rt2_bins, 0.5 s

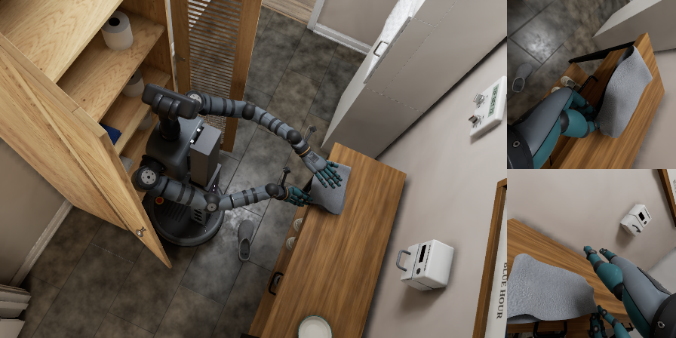R -569 -196 915, -46 17 -87, -82 30 49, 37, tips 68 95 79, 27 143 98, 5 150 105, -17 137 105, -37 116 93. L -564 -106 838, -98 -10 -18, -21 51 84, 2, tips 15 -35 126, 22 -53 126, 4 -52 127, -13 -48 123, -28 -49 109. Camera -346 549 2402, 4 -39 -92, -91 -39 13

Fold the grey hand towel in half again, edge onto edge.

0 123 121 99 126 123 121 177 125 130 128 128 128 128 128 128 127 127 131 125 128 128 127 128 128 128 128 128 128 255 128 128 128 128 128 128 128 128 128 128 128 128 128 128 128
